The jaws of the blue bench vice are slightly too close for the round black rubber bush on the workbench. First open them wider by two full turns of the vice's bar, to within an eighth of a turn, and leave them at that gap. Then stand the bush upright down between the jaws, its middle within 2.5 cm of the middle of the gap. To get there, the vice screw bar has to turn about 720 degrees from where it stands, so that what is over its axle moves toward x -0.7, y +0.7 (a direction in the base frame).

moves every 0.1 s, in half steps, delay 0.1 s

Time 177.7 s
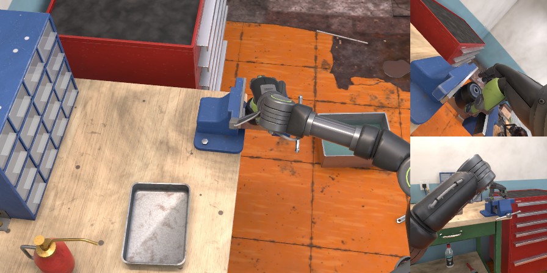C557 R527753444498597524496476597077t516503613i525595611m507597614r487546567l474544558e599721371

R501398490518500514500r501500496
R503410492520500518500
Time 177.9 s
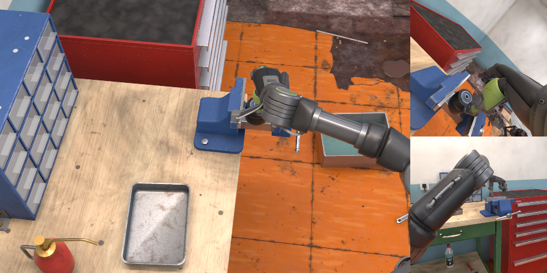C557 R526742444493595529498470595076t517504613i525595611m507597614r488546565l474544558e601718369

R501432494518502516500r500500499
R502458496511502509500
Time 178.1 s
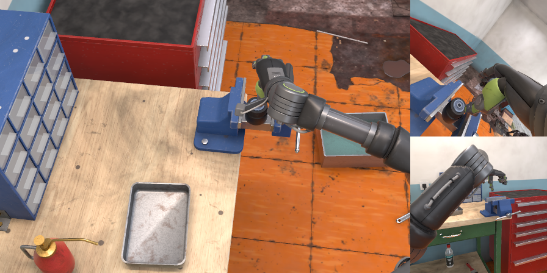C557 R527735443487593536500464593076t517504613i525595611m507597614r488546564l474544558e603716368

R498480498504500504500
R498496498
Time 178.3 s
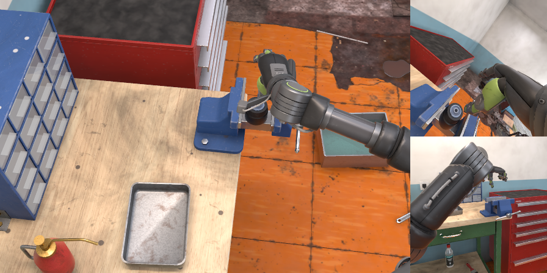C557 R527732443486592537501462593076t517504613i525595611m507597614r488546564l474544558e603716367

hold
hold
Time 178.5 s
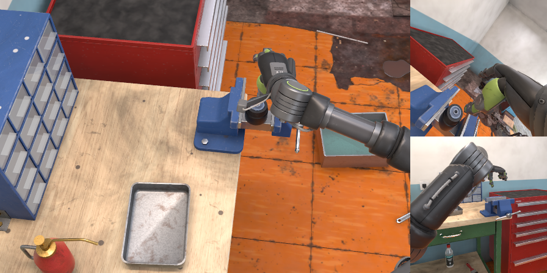C557 R526732443486592537501462593076t517504613i525595611m507597614r488546564l474544558e603716367

hold
hold
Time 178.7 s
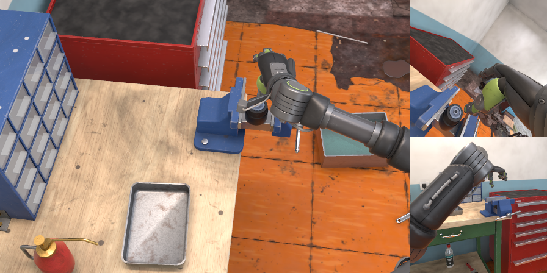C557 R527732443486592537501462593076t517504613i525595611m507597614r488546564l474544558e603716367

hold
hold
